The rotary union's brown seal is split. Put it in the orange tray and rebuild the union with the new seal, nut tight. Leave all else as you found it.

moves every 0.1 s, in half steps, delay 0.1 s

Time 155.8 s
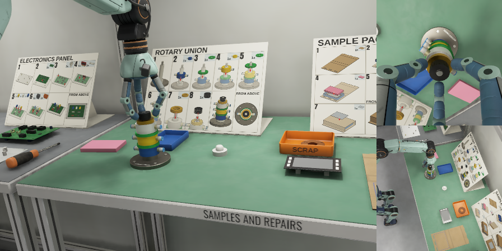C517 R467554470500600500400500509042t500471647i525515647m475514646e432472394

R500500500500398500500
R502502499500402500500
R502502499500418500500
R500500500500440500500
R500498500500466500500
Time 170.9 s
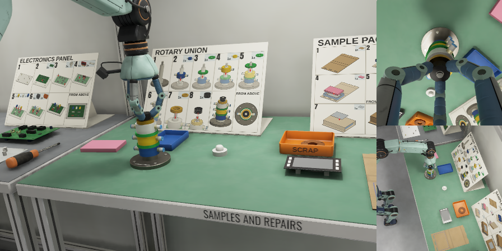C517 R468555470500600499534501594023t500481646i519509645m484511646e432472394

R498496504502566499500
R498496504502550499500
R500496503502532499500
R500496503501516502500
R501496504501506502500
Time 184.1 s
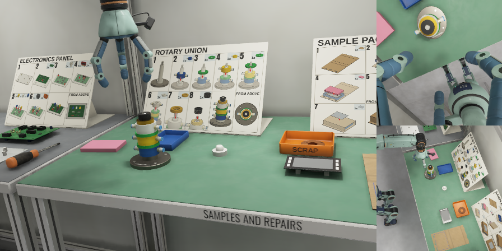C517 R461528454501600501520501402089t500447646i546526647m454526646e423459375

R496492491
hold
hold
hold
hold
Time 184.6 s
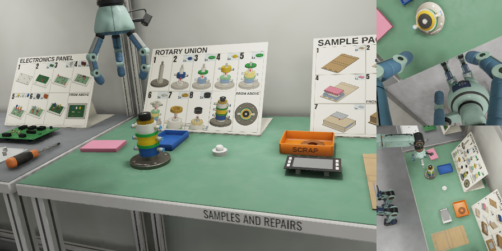C517 R460527452500600500520500402089t500447646i546526647m454526646e423458374

hold
hold
hold
hold
hold
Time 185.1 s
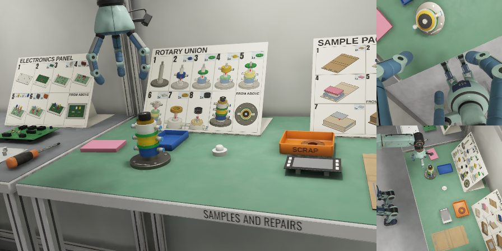C517 R460527452500600500520500402089t500447646i546526647m454526646e423458374

done
